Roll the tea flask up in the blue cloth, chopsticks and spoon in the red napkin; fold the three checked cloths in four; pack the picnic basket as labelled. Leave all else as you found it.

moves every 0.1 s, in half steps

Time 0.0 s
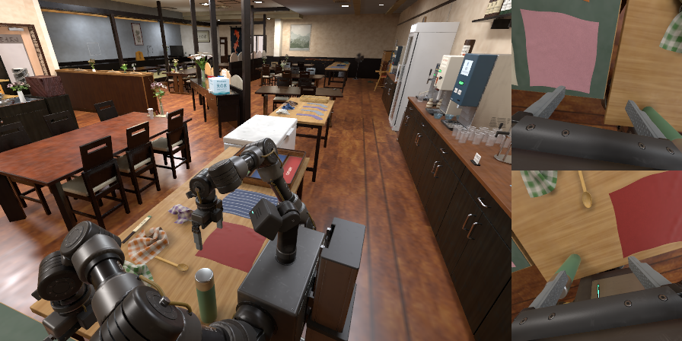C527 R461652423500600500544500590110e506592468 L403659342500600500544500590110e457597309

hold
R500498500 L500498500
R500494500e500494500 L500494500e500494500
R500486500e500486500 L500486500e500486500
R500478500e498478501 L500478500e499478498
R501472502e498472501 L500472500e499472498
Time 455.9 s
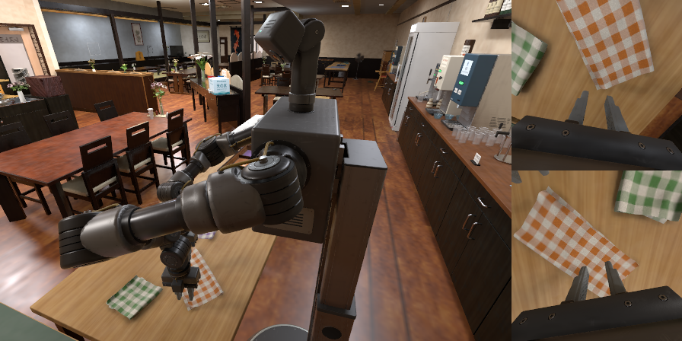C527 R431693436498600494401498510031e456599491 L442695396500600504599500490030e417589350

R550504466496536501500 L504502502502536499500e501504494
R551504465497536502500 L503500501502536499500e504512488
R551502465497536502500 L503500501500536500500
R552504467496536501500 L504500502500536500500
R551502468496536501500 L504500502502534499500
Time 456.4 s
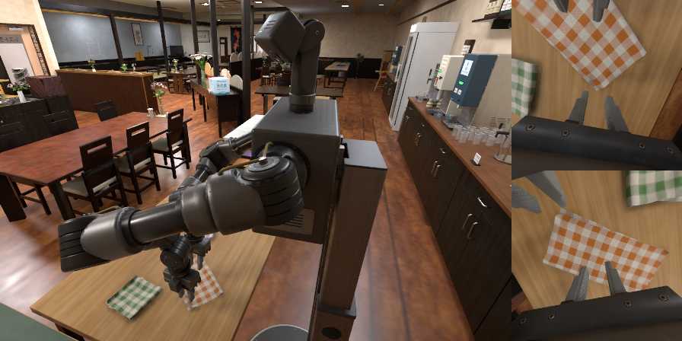C527 R444694428494599491409498542031e459606491 L443696397503600504591499458030e418590349

R552504470498534501500 L504500502502534499500
R552502467497534502500e504512478 L503500501503536501500
R552502467497536502500e500504476 L503500501503536501500
R552502467497536502500e496498469 L503500501502536499500e502502499
R554504466496536501500e497502463 L504500502500536500500e504510495
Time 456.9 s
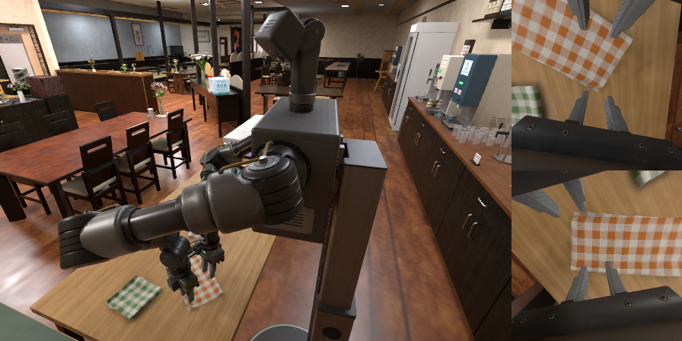C527 R458695420489599491427498568031e461610485 L443696397504600505573500432030e417589350

R552504467496536501500e495498460 L504500502500536500500
R550504471497534499500e501504458 L503500501500534500500
R542502476498528501500e505512465 L501500502502528499500
R532502483498522501500 L501500502502520499500
L501500502500510500500
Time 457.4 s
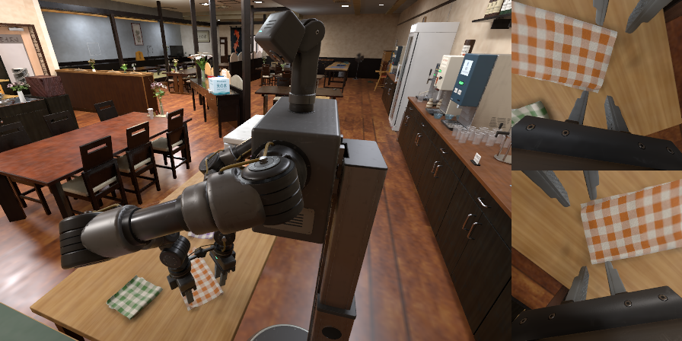C527 R469696413486599492446499584031e461612476 L444696397506600504554500416030e417589350

R505500497
hold
hold
hold
R499516498501502504500 L506516501501500504500
R495534496503502508504 L511534505501502509504
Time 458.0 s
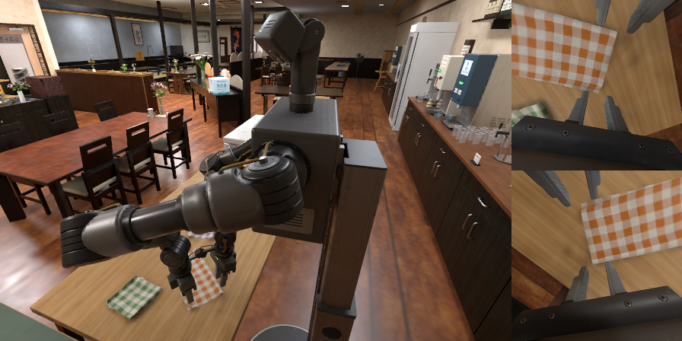C527 R469697413486599492447499584031e462613475 L444697398505600504554501416030e418590351

R495542496501500509500 L512542507501502512500e518548509
R496540493501500509500 L509538506501500512500e522552500
R498530497502500506497 L508528504500500507500e517538496
R499518498499500503500 L503520501
R498512501 L501516502
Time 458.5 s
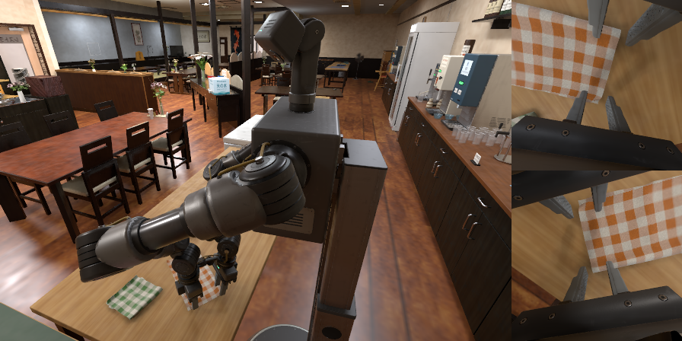C527 R468705412480598493447495585035e465617474 L446706399498600504553505415034e422600352

R499512503 L501516502
R499512503 L501514502
R501512502 L500514500500500500503
R500512500 L500514500
R500512500500500500497 L500512500500500500494
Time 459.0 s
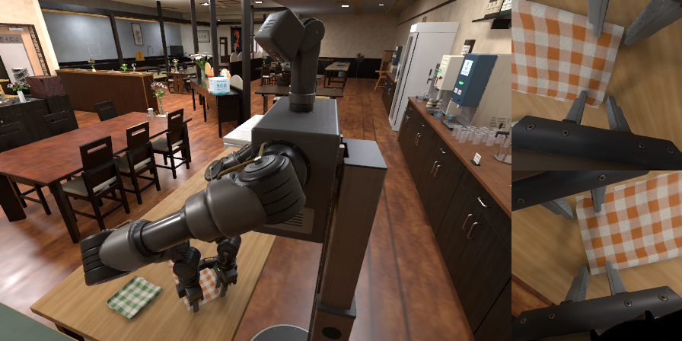C527 R468708412480598493447495585032e467619474 L446709399498600504553504415035e423603352

R499508503 L501508502501500502500
R499504503501500502496 L498504504501500502489
R498502504 L498504504503500501500
R498502504503500501496 L496504505503500501495
R496502505 L495504506
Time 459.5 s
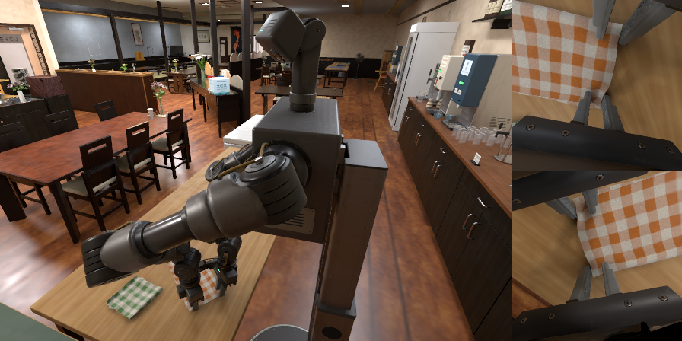C527 R467709413479598493447494585021e467619474 L446710399497600505553505415021e423603352

R495502506503500501496 L496504508501500502496
L494504509504500502500
R495502506502500503495 L496504505504500502495
R495502506 L495504506
R495502506504500502496 L496504505503500501496
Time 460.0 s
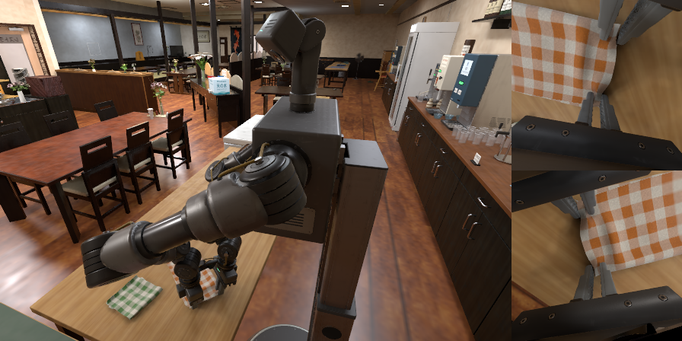C527 R467709413478597495447493584013e467619474 L446710400496600506553508415013e423603352

R494502509 L495506506504500502500
R497502507504500502497 L496506505504500502496
R497502507 L495506506
R498504504503500501505 L494506509504498502496
L492506510504498502504
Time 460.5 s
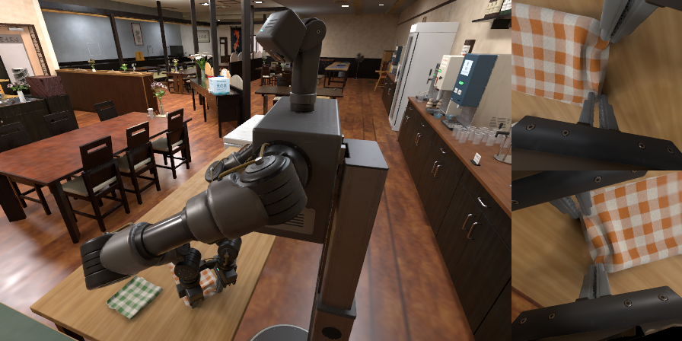C527 R466709415477597498447489584004e467619473 L446710401495600508553509415010e423604351

L492506510504500502490
R498504504500500500497
hold
L492506510503498501497
hold
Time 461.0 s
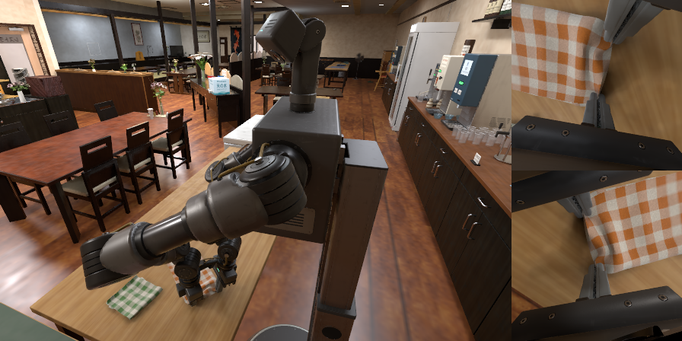C527 R466709415477597498447489584002e467619473 L445710402495599509553511416002e423604351

R498504501500500500504 L497506499
hold
hold
R500504500500500500495
hold
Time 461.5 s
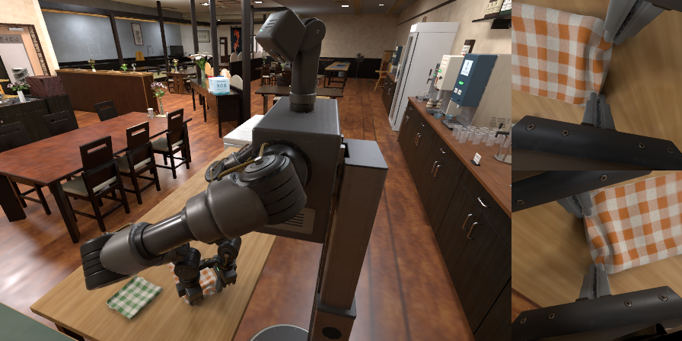C527 R466709415476597498447489584002e467619473 L445710402495599509553511416003e423604351

hold
hold
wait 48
R500498500e494494499 L498500497
R500494500499502496500 L498496497499500498500
R499486498 L498486497498500497500
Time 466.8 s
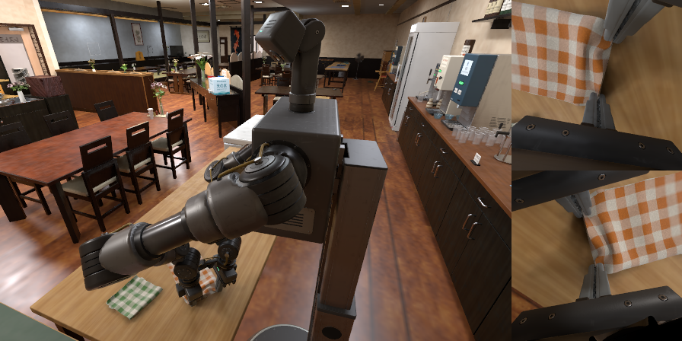C527 R466709415477597498447489584002e466618473 L445710402495599509553510416003e423603350

R501478497498500494500 L501478497497500495500
R502476496497500495500 L502476496497500495500
R503478498497500495500 L502478496497502495500
R503482498497500495500 L501480497
R502488499 L502486499498500497500
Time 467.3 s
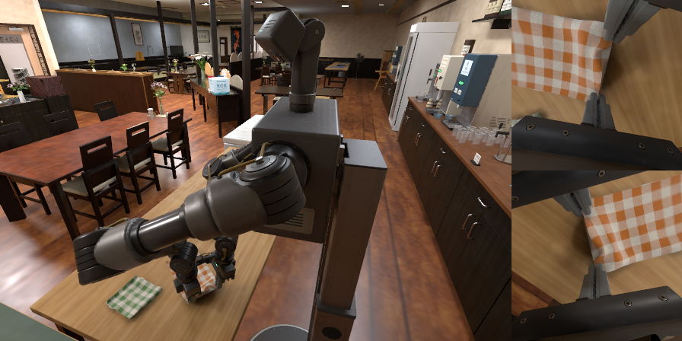C527 R466703414481598495447494585002e464616474 L445704401499600507552507415003e421599350

R500494500
hold
hold
hold
hold
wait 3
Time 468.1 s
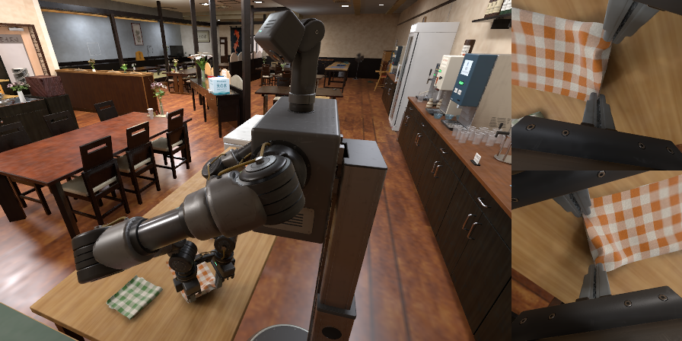C527 R466703414482598495447494585002e464615474 L445703401500600506553505415003e421599350

R499492503 L496492505
R497482507 L494484509
R493470512 L490474517502500499500
R491464516502500499500e481472508 L486468522e489470512
R487460521e473458506 L484464526502500499500e488468518
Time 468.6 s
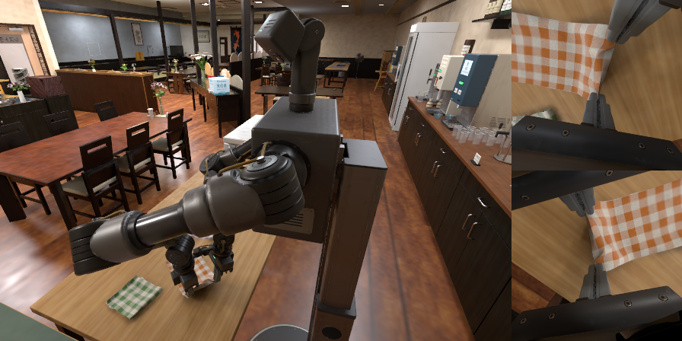C527 R465696417482598495447494585002e462612476 L443697404501600507553506415003e420595352

R485460525e468448510 L481462530
R484462533e467442515 L481464532
R480464538e471440522 L476466536
R478468542e479450533 L474470537500500500500
R474470544500500500500 L473474538
